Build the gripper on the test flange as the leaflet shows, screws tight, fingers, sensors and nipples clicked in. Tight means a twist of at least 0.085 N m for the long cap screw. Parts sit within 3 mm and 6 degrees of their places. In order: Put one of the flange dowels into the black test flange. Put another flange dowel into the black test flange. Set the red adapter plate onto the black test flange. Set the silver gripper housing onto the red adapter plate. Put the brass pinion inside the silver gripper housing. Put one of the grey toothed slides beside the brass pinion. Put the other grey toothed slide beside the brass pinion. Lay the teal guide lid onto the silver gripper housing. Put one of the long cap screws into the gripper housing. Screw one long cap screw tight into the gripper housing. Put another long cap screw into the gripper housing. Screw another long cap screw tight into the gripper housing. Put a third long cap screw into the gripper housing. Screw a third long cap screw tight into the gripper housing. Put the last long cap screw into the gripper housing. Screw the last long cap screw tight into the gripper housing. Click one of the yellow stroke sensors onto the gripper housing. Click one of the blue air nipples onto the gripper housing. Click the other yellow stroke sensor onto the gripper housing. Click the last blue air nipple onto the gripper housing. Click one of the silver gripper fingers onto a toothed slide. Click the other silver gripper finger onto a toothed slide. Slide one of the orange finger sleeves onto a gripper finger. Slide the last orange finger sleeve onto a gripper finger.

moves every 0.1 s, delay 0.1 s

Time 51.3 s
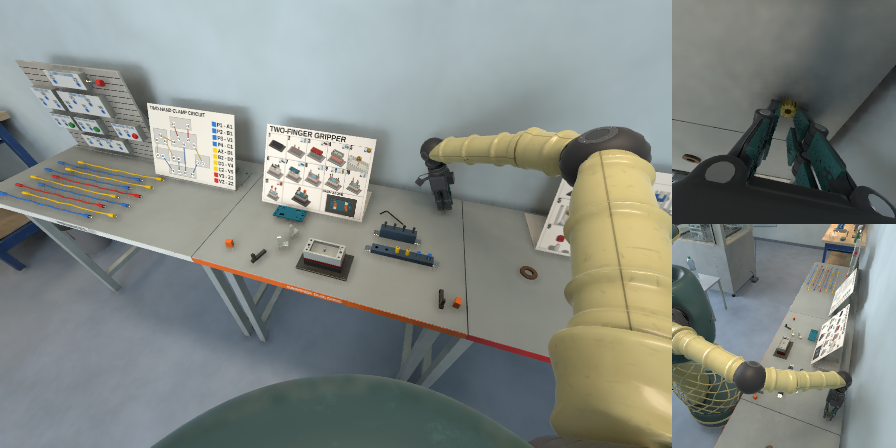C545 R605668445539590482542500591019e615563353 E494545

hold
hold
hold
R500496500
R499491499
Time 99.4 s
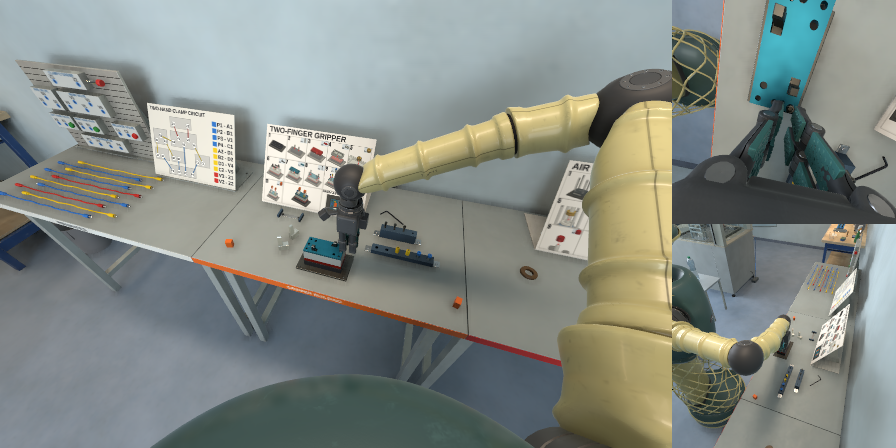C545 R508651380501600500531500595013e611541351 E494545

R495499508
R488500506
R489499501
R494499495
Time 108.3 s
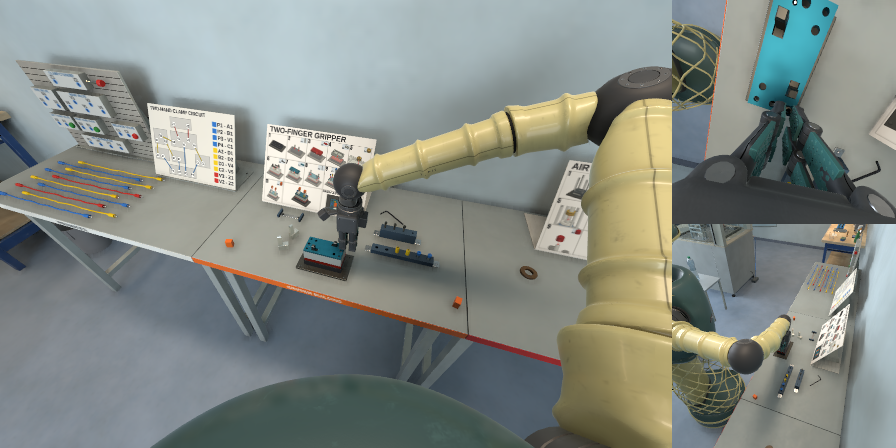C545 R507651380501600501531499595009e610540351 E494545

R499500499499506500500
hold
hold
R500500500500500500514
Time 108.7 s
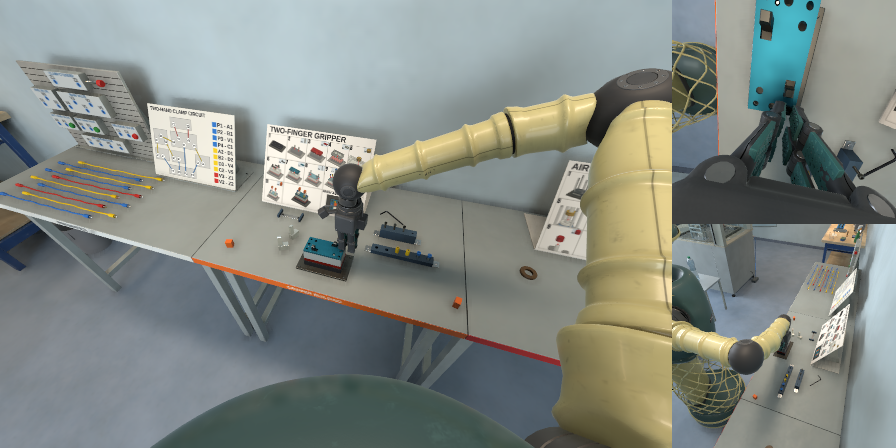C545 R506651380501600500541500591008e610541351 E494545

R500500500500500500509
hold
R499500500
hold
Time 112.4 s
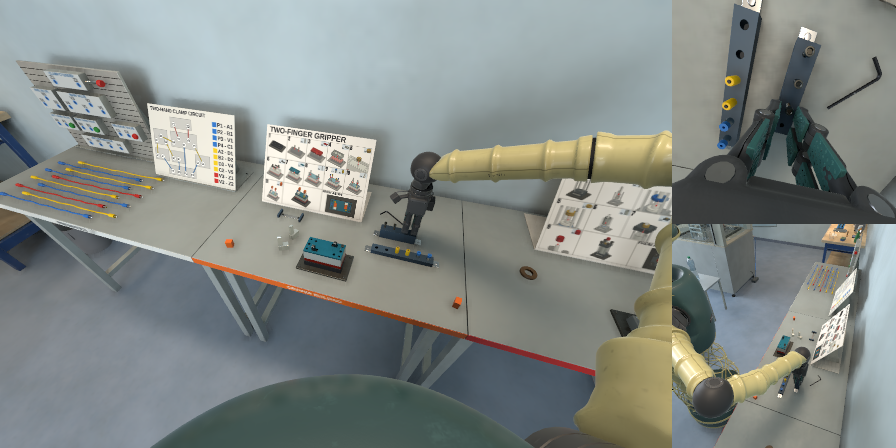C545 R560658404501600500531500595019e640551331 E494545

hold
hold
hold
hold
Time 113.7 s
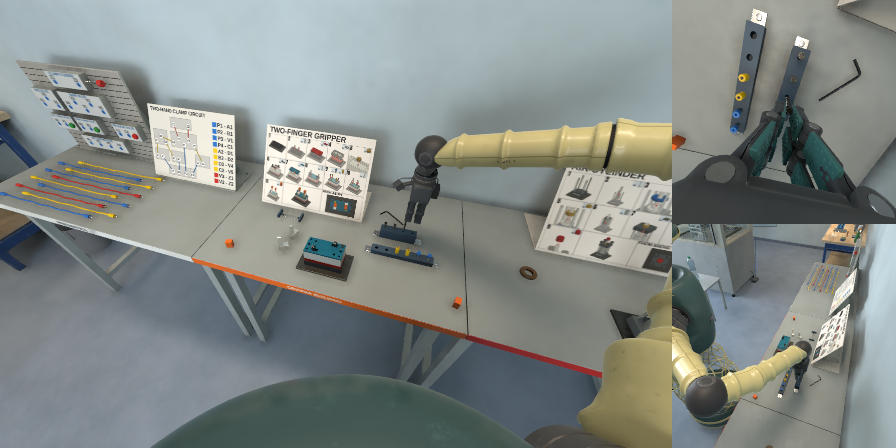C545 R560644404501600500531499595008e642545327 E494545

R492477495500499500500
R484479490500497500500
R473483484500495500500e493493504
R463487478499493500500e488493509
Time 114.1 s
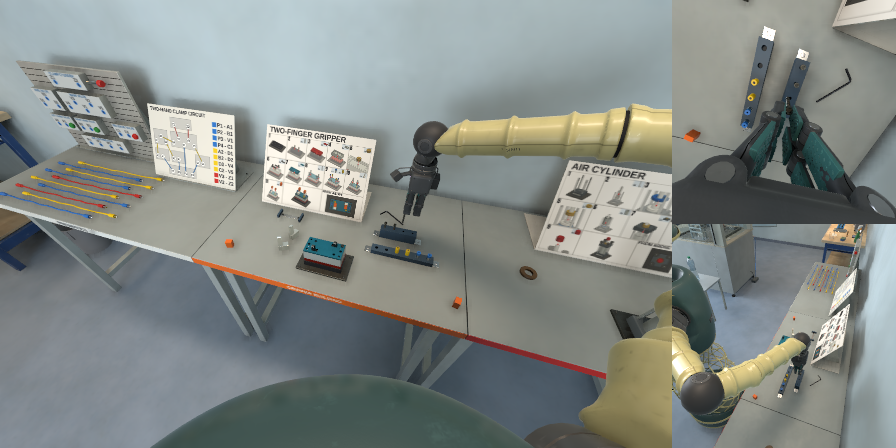C545 R553634400501600501526499596008e641541327 E494545

R457491474499492500500e484491512
R455493473500492500500e481490514
R454496473500492500500
R454499472499492500500
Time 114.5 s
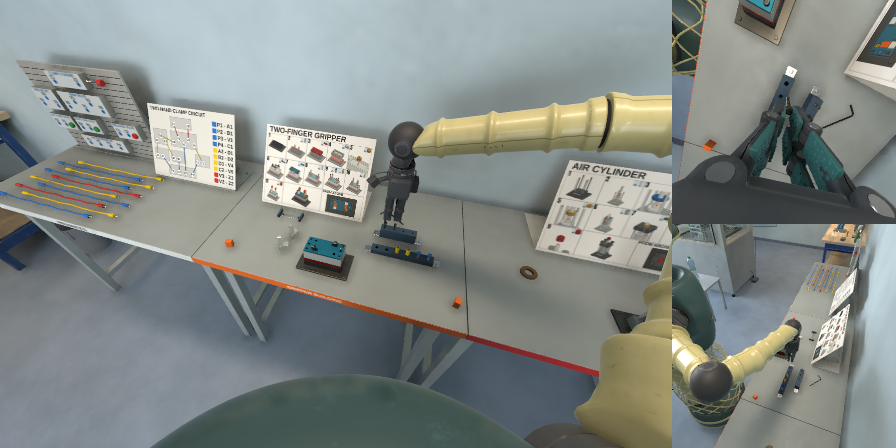C545 R534631389502600501514499599008e633536333 E494545

R454503472499492501500
R455504473499492501500
R458506474500492501500
R462507477500493501500e473500518
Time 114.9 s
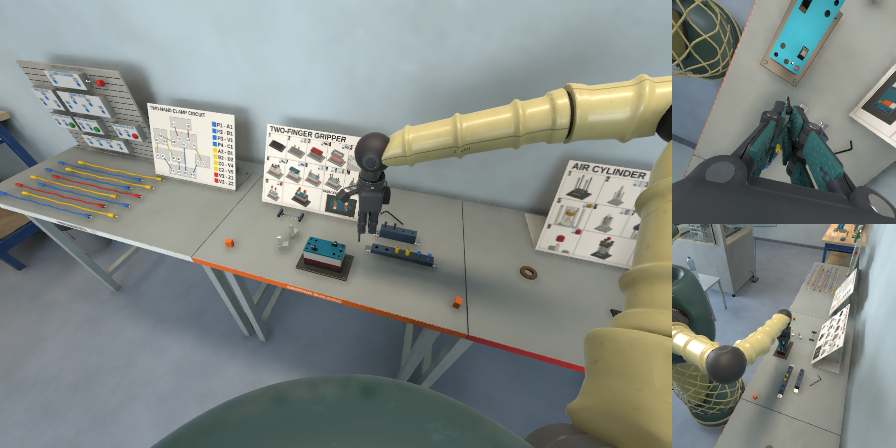C545 R515633377502600501502499600008e620533342 E494545

R471506483499495500500e479502515
R482505489499497500500
R492502495500498501500
R498500498
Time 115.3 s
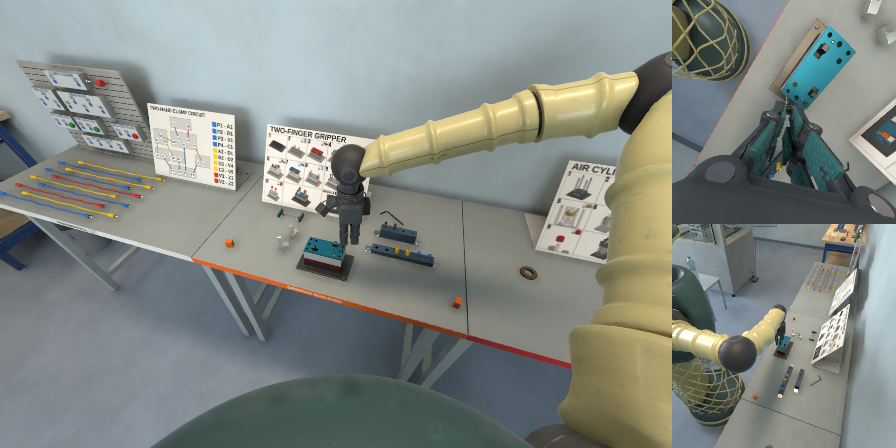C545 R506635372502600500496500600008e613533347 E494545

hold
hold
R498502500
R497504500
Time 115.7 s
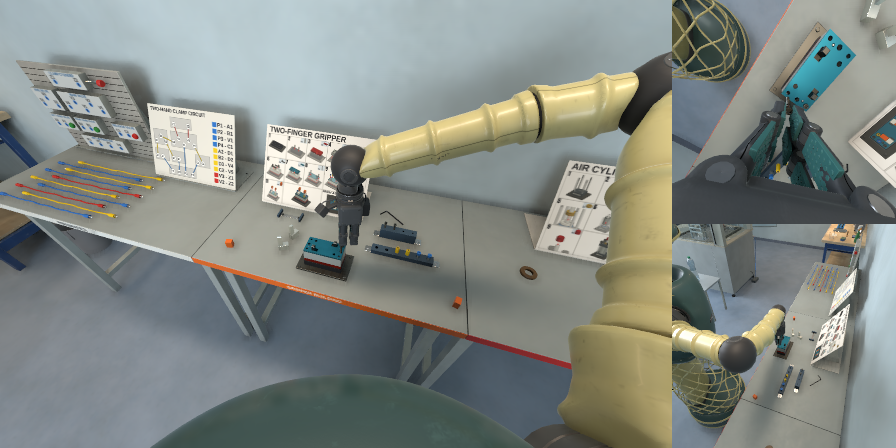C545 R505635372501600500496500600008e613533347 E494545

R497505500
R497506500
R497507500
R499507500
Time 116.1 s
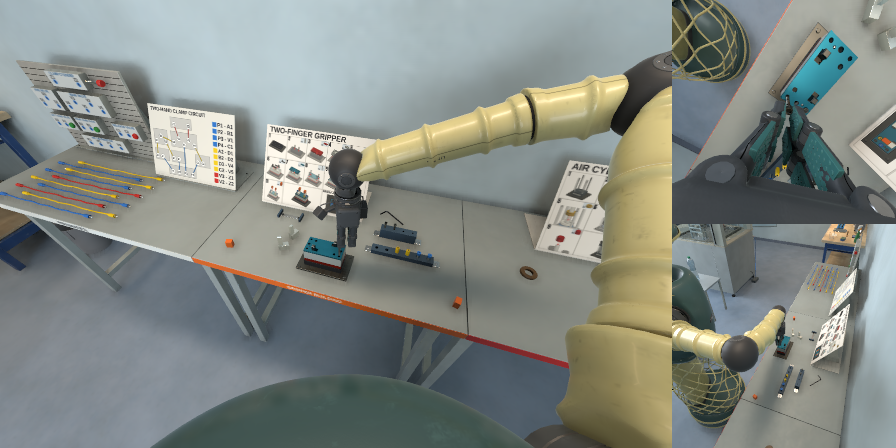C545 R504638372501600500496500600008e611535348 E494545

R500508499
R500510499
R499513500
R499514500
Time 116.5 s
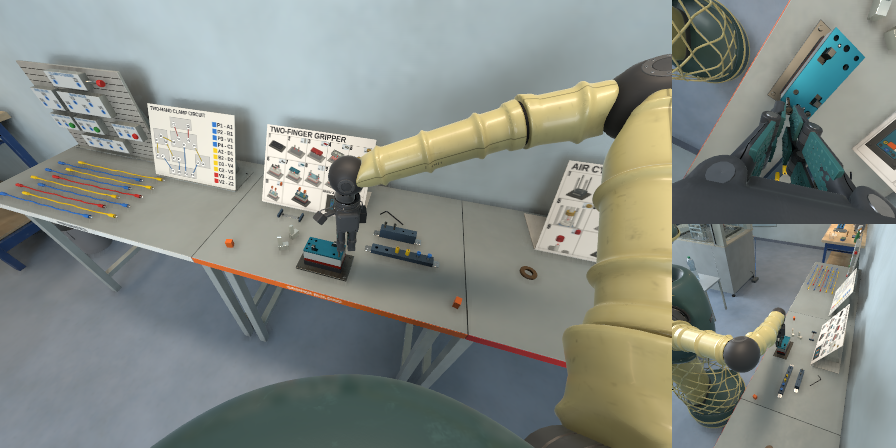C545 R504643372501600500496500600008e610537350 E494545

R500515500
R500514500
R500512500
R500510499
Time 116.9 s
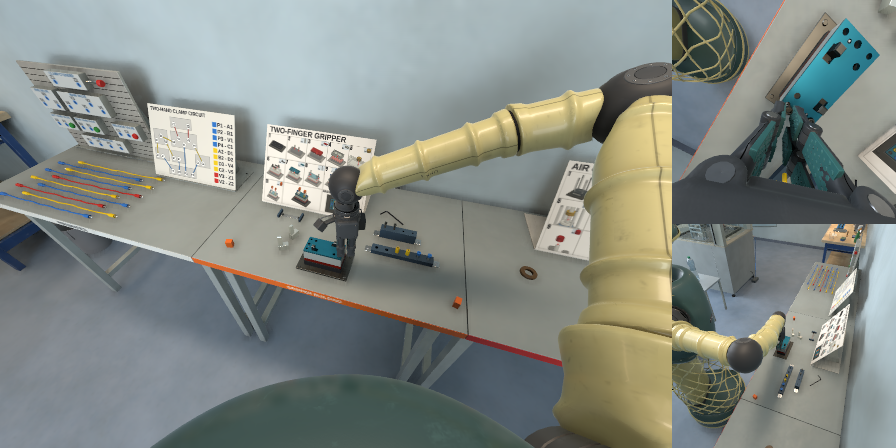C545 R504649372501600500496500600008e609539351 E494545

R500508499
R499506500
R499503500
R500502500
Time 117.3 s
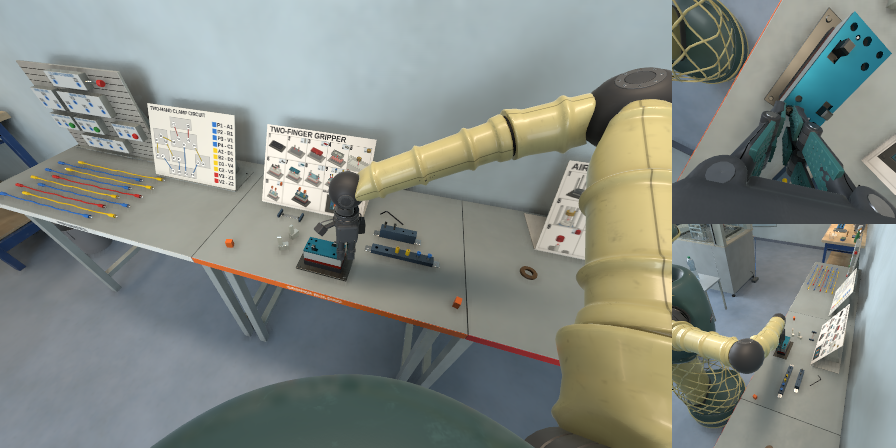C545 R504652372501600500496500600008e609541352 E494545

hold
hold
R500502498500515500500
R499502496500529500500
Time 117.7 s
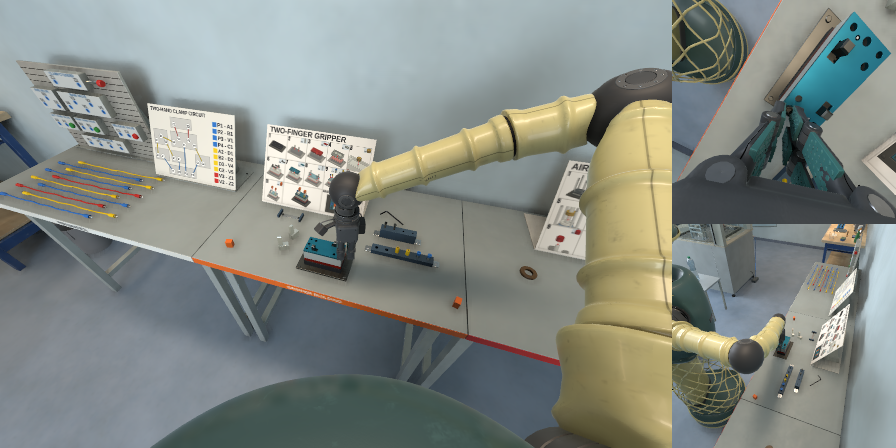C545 R504652372501600500499500600008e609541352 E494545

R498502495500534500500e498501501
R498501495500532500514
R499501498499520500504
R500501500499507500500
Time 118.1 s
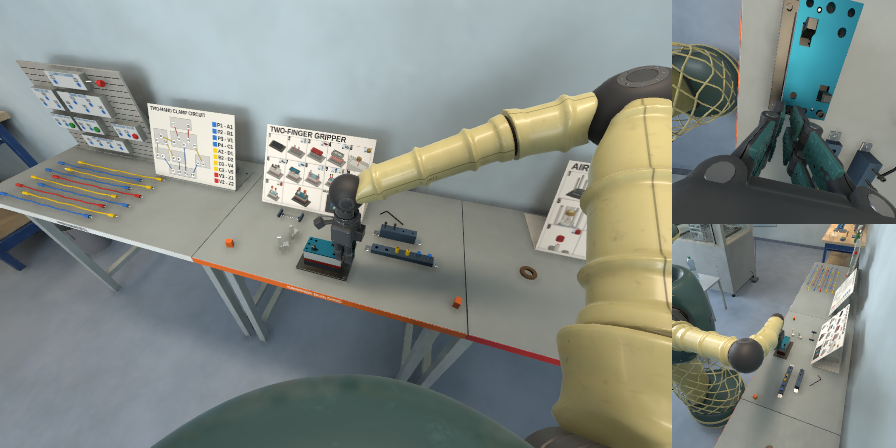C545 R504652370501600500544499590015e609540352 E494545

hold
hold
R504500500
R505499502500500499500
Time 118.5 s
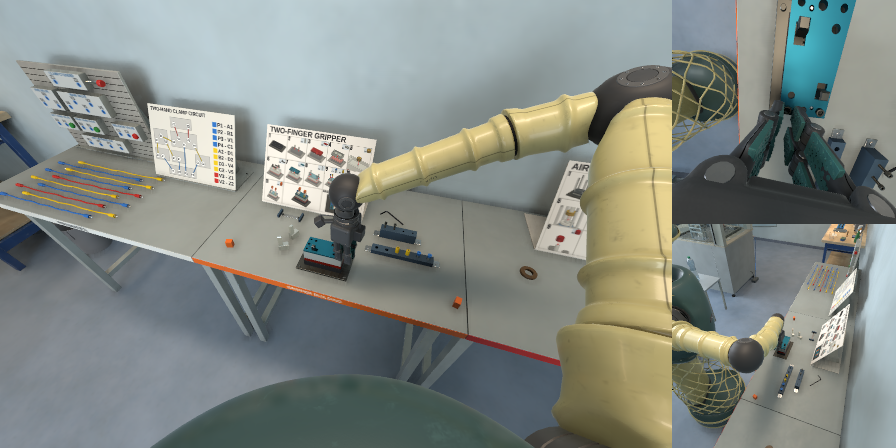C545 R504652370500600500547500588013e610540351 E494545

R498499506
R488500508
R487500504
R493500497
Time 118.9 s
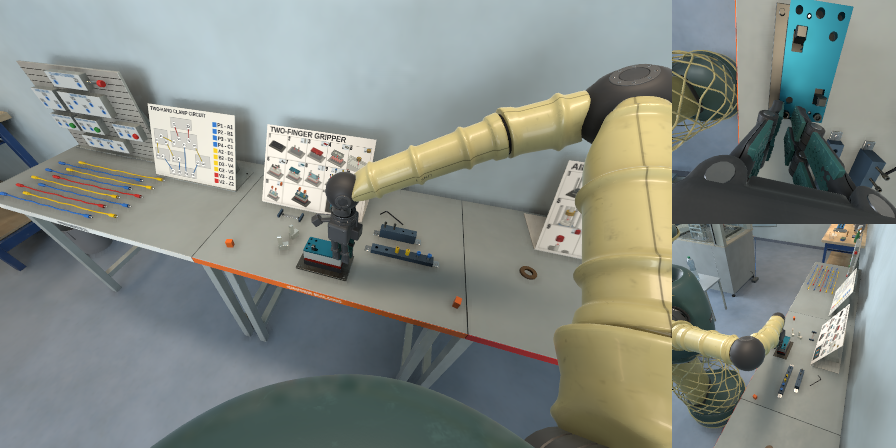C545 R501652371501600499547500588013e606540353 E494545

R504500491
R513500490
R512500493
R506500499500500500500
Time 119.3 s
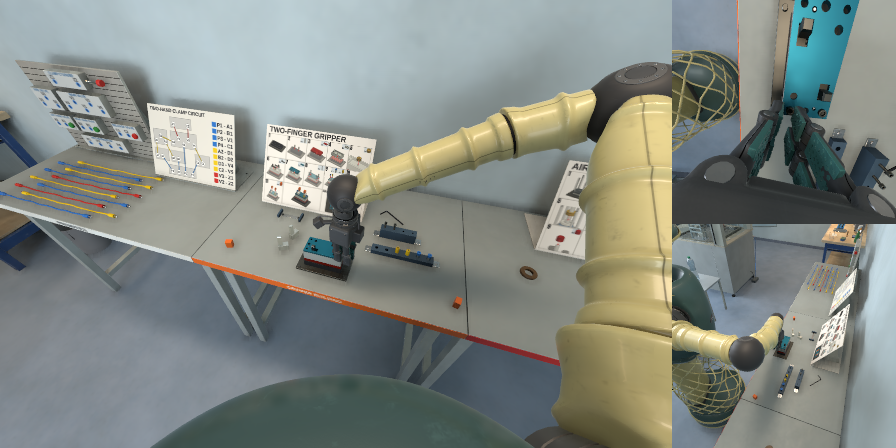C545 R504652369501600500547499588013e608539352 E494545

R502500501
R500501501
R500501500
hold
hold
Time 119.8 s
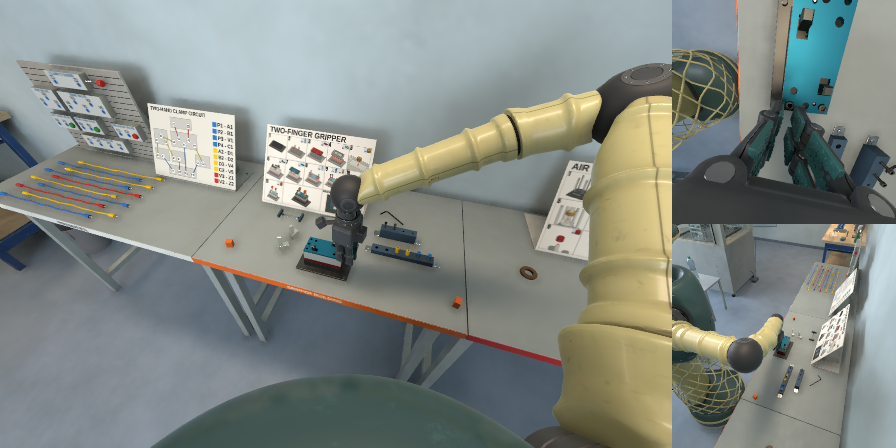C545 R505652369501600500547499588013e609539351 E494545

R500500500
hold
R501499502
R501499505
R494499508
R486499510
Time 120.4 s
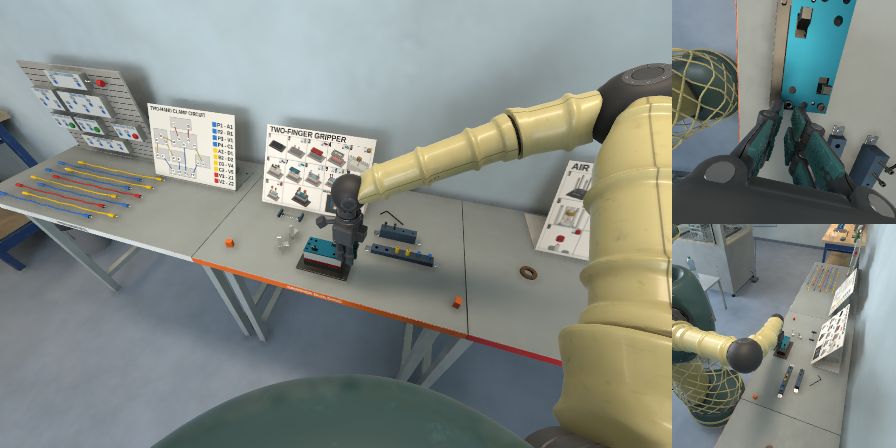C545 R505652370501600500547500588014e608539352 E494545

R486499505
R492499497
R504499491
R514500490
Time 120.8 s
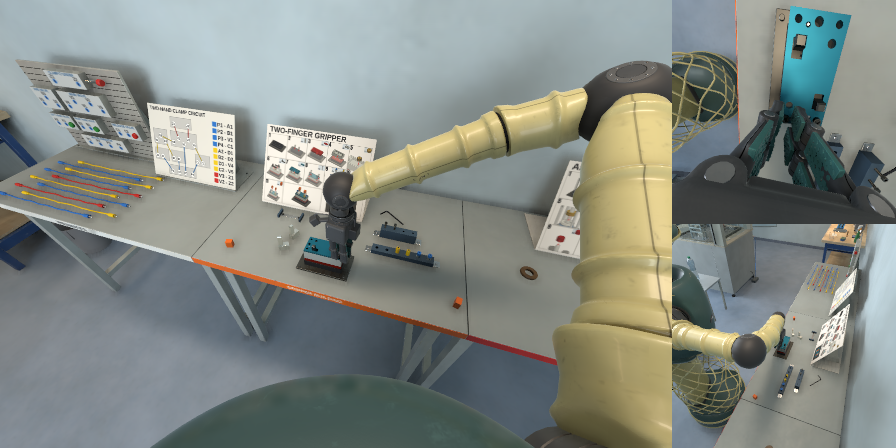C545 R501651370501600500547499588013e606538352 E494545

R513500496
R506500504e507505498
R495499509
R487500510
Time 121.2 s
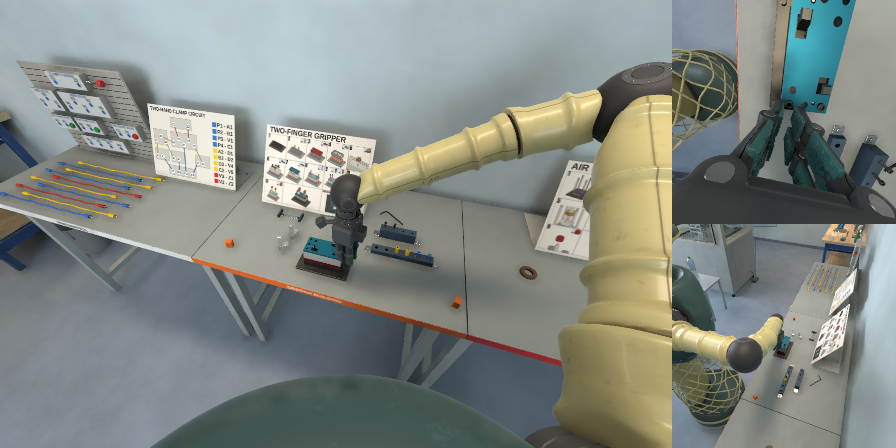C545 R505651370501600500547499588014e609540352 E494545

R487500505
R493500497
R504500491
R513499490
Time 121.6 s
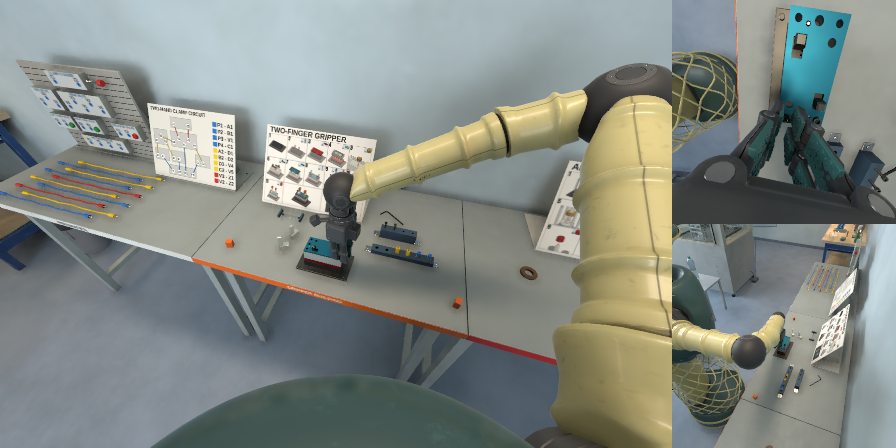C545 R501652370501600500547499588013e607539352 E494545

R512499496
R506499504
R495500509
R487501510
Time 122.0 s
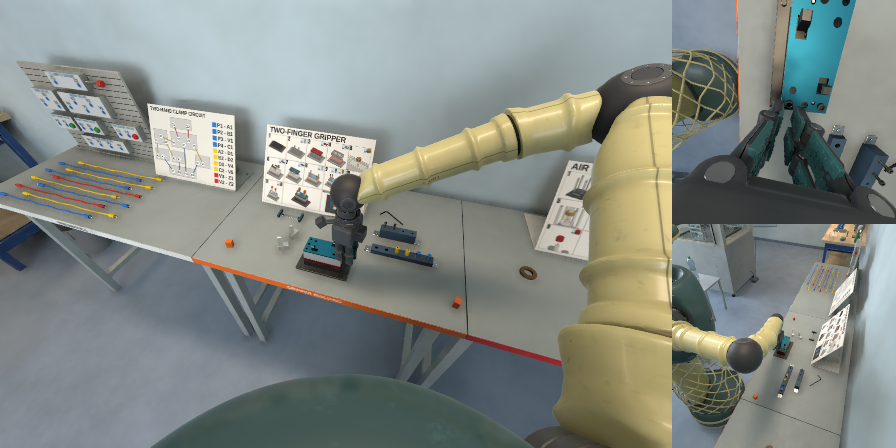C545 R505651370501600500547500588014e608539352 E494545

R487501505
R493500497
R504500491
R513499490
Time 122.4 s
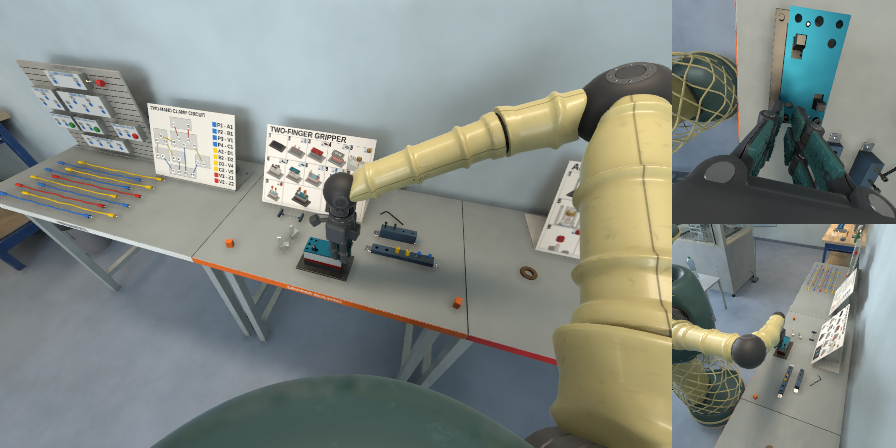C545 R501652370501600500547499588013e606539352 E494545

R513499496
R507499504
R495500509
R486501510
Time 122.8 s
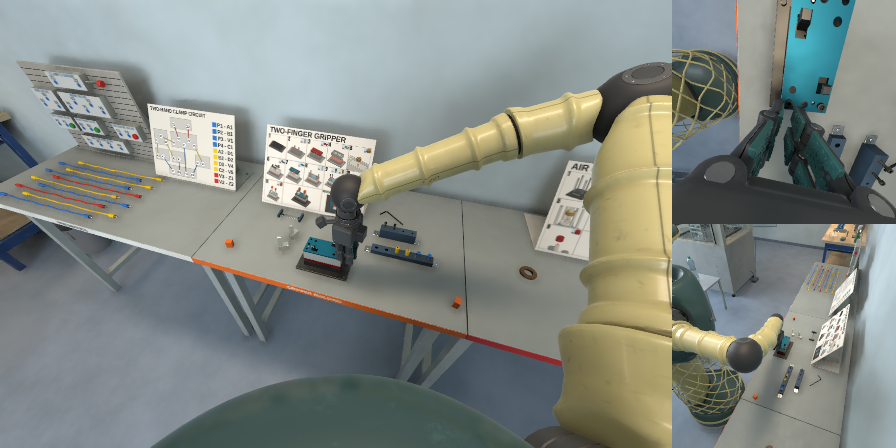C545 R505651370501600500547500588014e608539352 E494545

R487502504
R493501496
R504501491
R513499490e515502493
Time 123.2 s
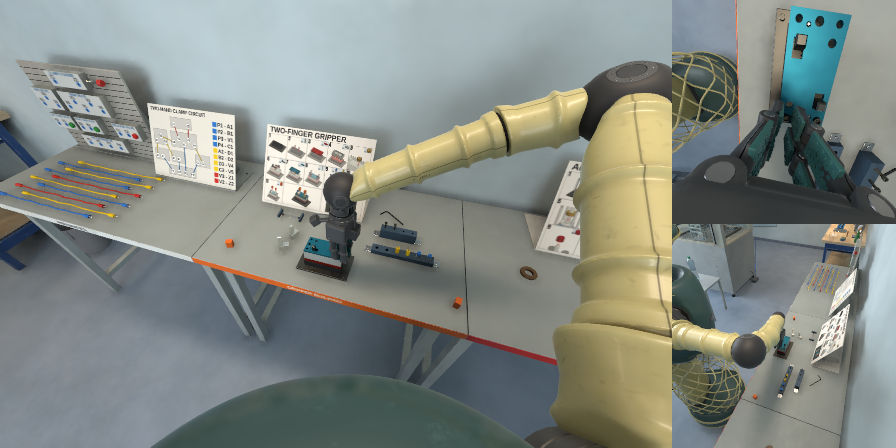C545 R501652370501600500547499588013e606539352 E494545

R513499496
R508499504
R495500509
R486501510
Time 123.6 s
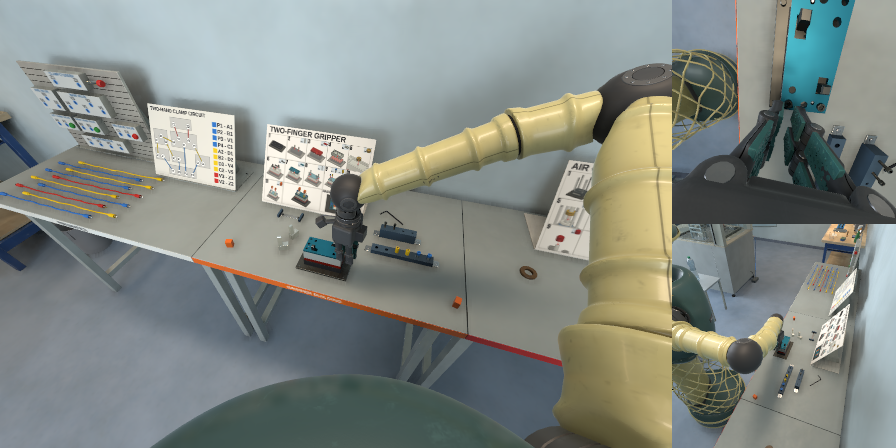C545 R505651370501600501547499588013e609539351 E494545

R486501505
R493501496
R505501490
R513499490
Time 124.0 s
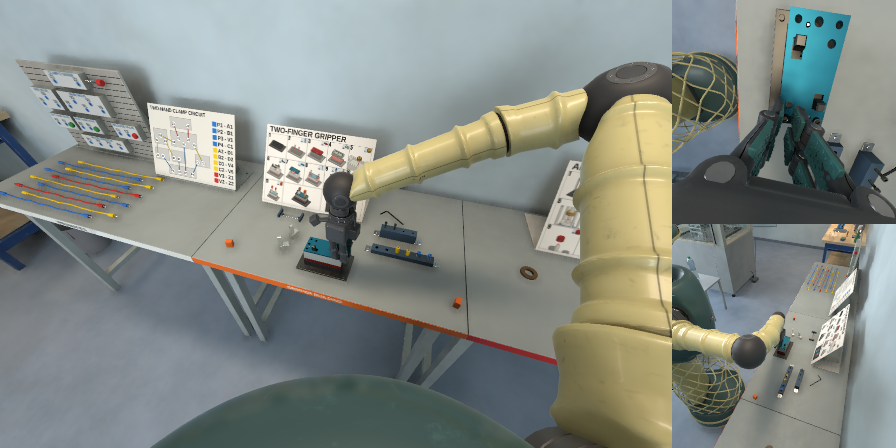C545 R501651370501600500547499588014e607539352 E494545

R513499496
R507499504
R495499510
R486500510
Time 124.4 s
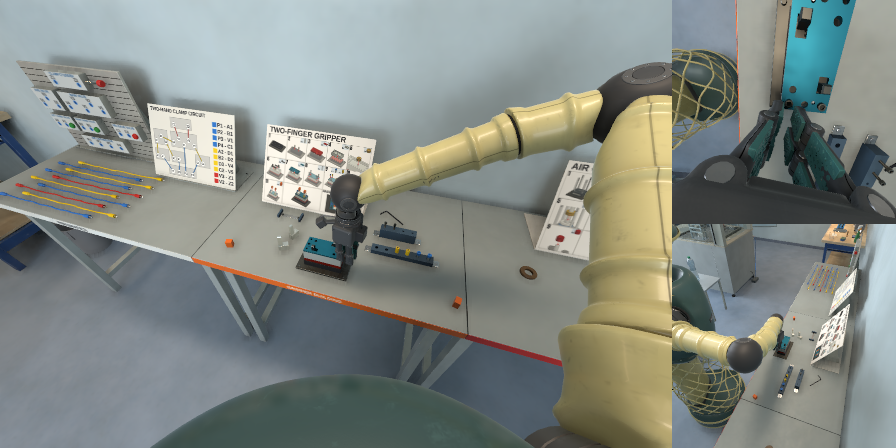C545 R505651370501600500547499588013e609539351 E494545

R486501505
R493500496
R505500490
R513499490
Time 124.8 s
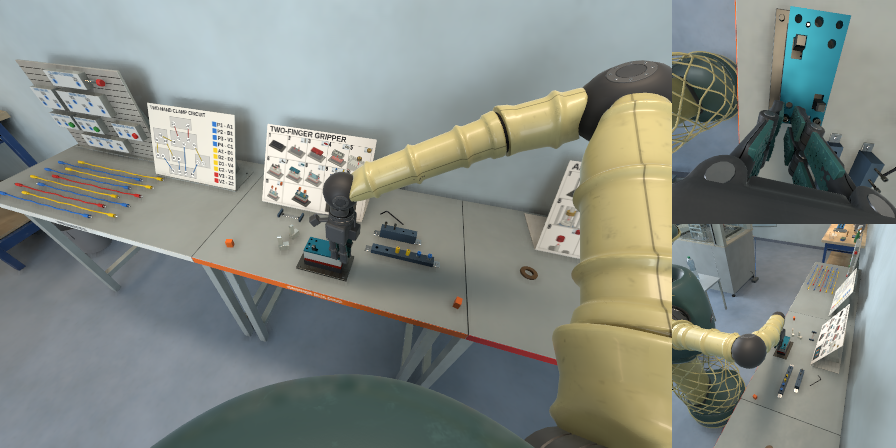C545 R501651370501600500547499588013e606538352 E494545

R513500497
R507500504
R495500509
R486500510
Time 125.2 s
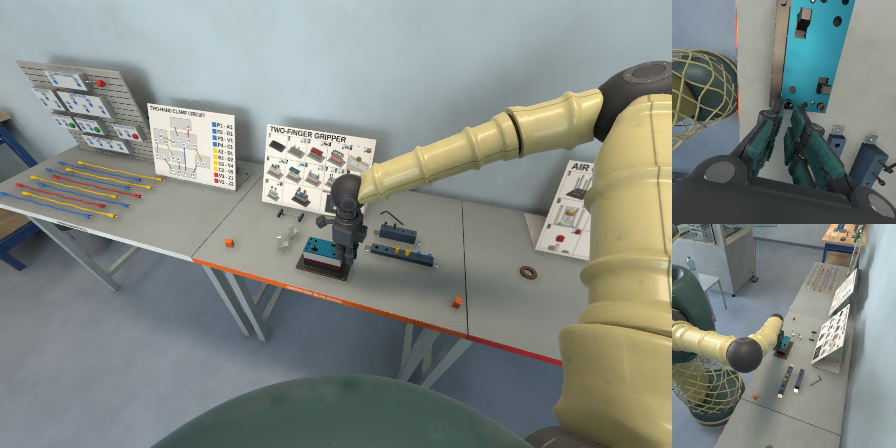C545 R505651370501600500547499588013e609539351 E494545

R486500505e491502506
R492501497
R504500491
R512499490
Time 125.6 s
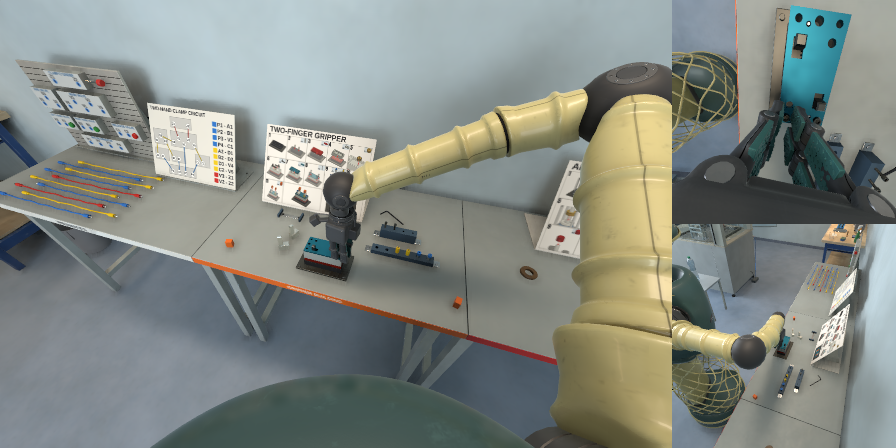C545 R501651370501600500547499588013e607539352 E494545

R510500491
hold
hold
hold
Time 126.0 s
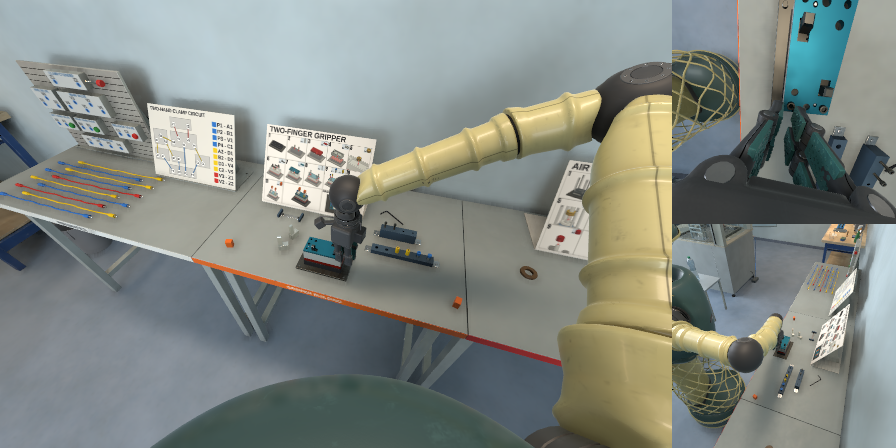C545 R504651369501600501547499588013e609539351 E494545

R496500499499515500506
R493500500499528500487
R494500501500520500500
hold
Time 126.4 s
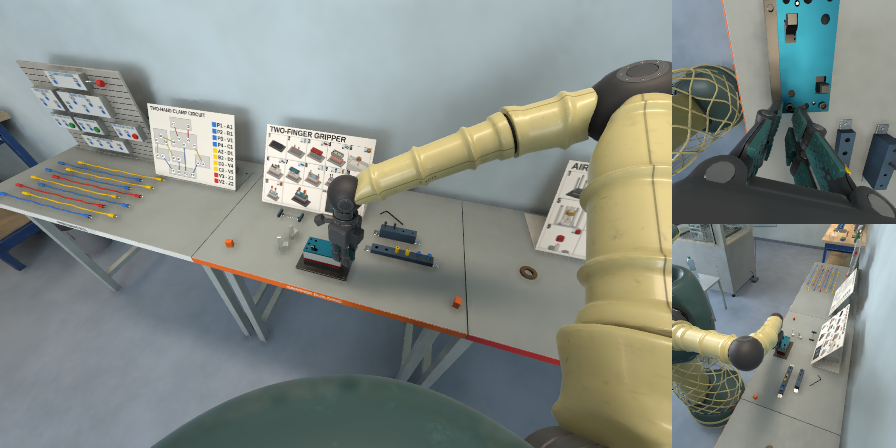C545 R503651369502600500568499573009e607538352 E494545

hold
R499500501
hold
hold
R497500500500512501500
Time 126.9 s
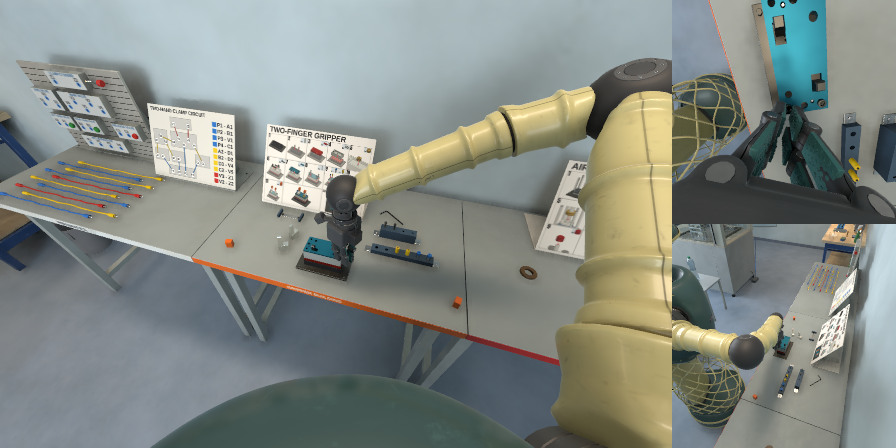C545 R503651369501600500570499572008e607538352 E494545

R496500499500525501500
R494500498500534500500e496499502
R494500499500539500500e493500503
R494500499501537500500e495497502
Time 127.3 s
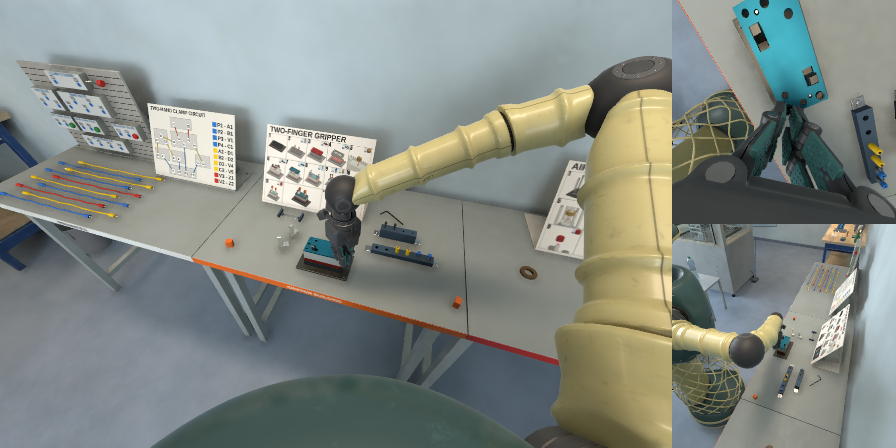C545 R501651368501600500592499538008e605537353 E494545

R495500500501530501500
R497500501500517501500
R499500501500506500500
hold
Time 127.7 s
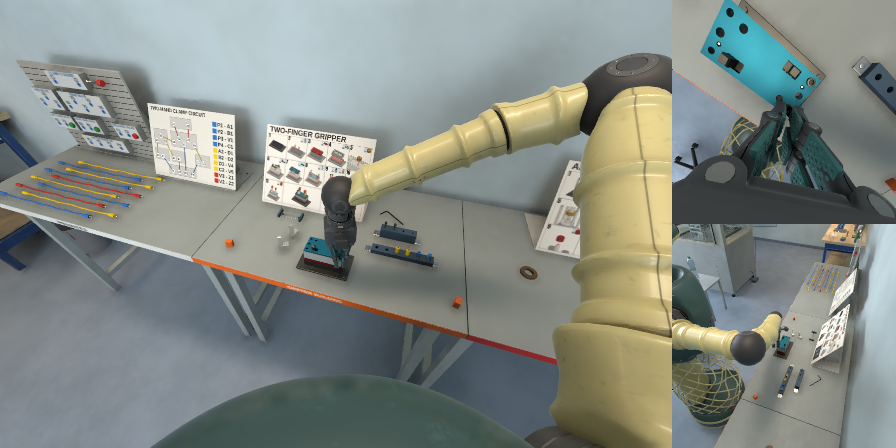C545 R500651367501600500600499504008e603536353 E494545

hold
R500500501500500500514
R500500501500500500506
R500501501
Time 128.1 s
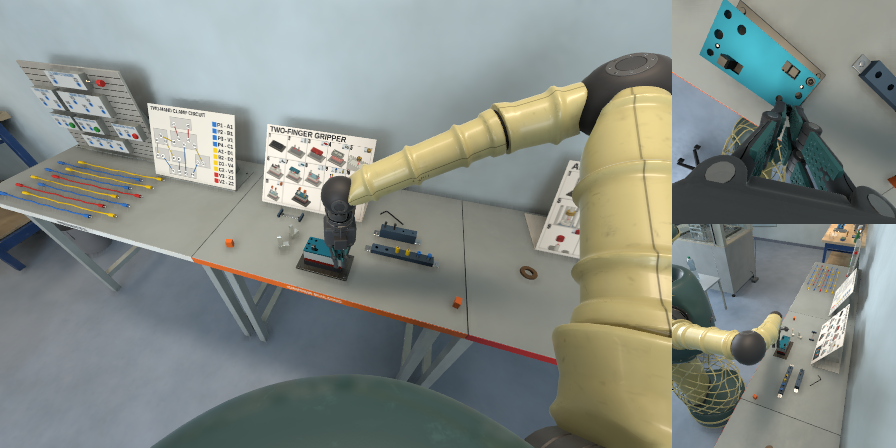C545 R500651367501600500600499504010e604536353 E494545

hold
R500500500500497500503
R503500500500480500500
R505500501500462500500
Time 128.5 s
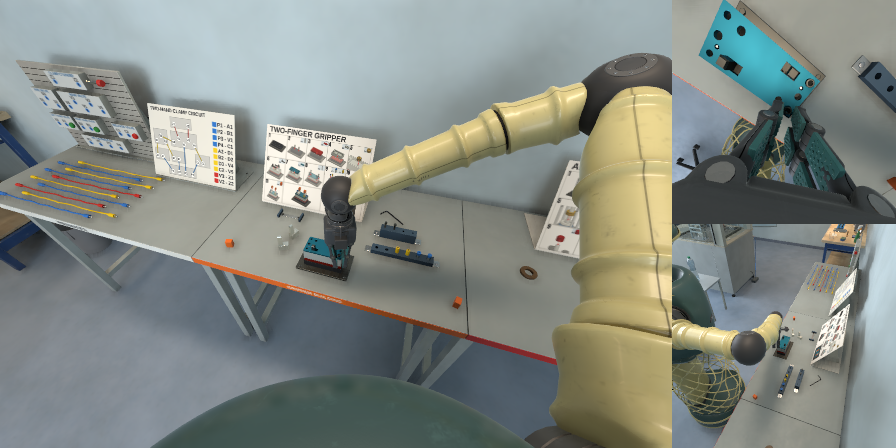C545 R500651368501600500600499510016e604537353 E494545

R506500502500455500500
R506500504500454500500
R505500505500453499500e507506499
R503500505500456499484
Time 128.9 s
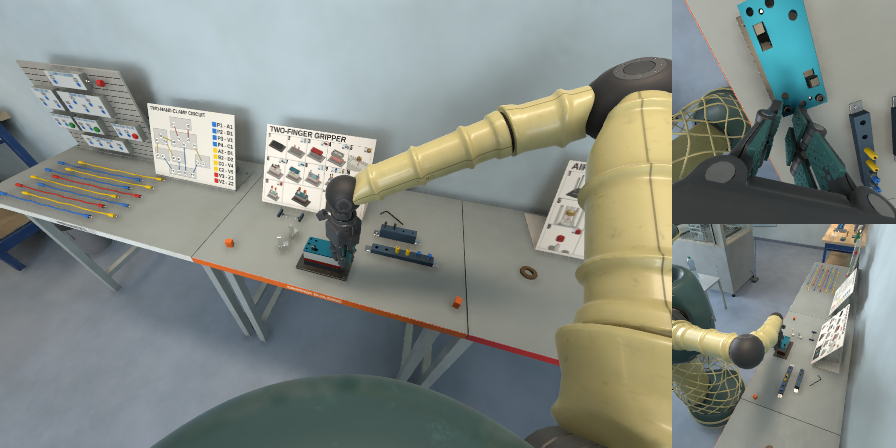C545 R503651369501600500571499571016e607539352 E494545

R502500503500473500500
R501500501500491500500
hold
hold
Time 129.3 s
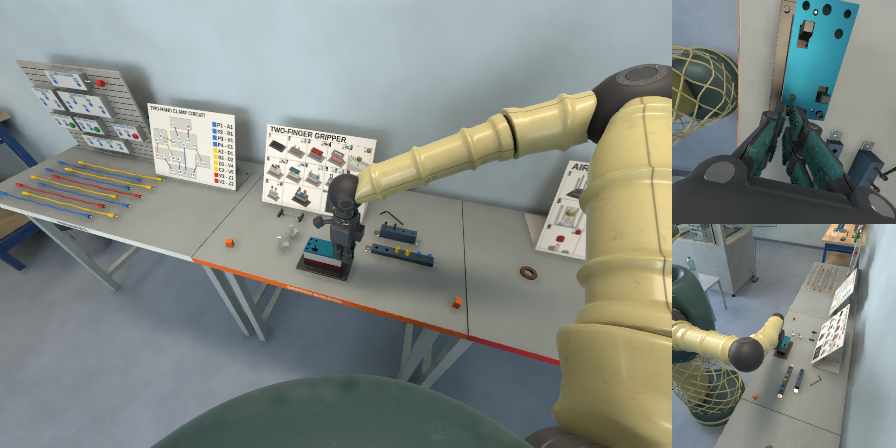C545 R503652370501600500543499590008e608540352 E494545

hold
R499500498500513500500
R498500496500526500500
R497500496500535500500
R496500495500540500500e494499502
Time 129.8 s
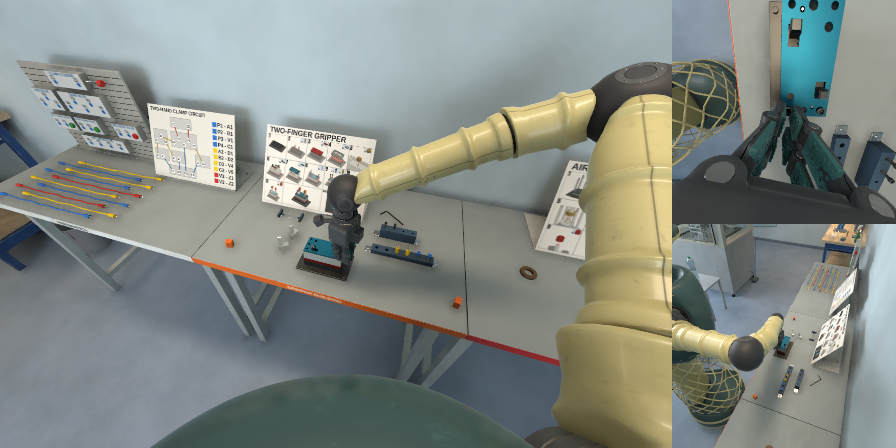C545 R503652369501600501559499580008e607539352 E494545

R495500496500537500500
R496500498499529500500
R497500499499517500500
hold
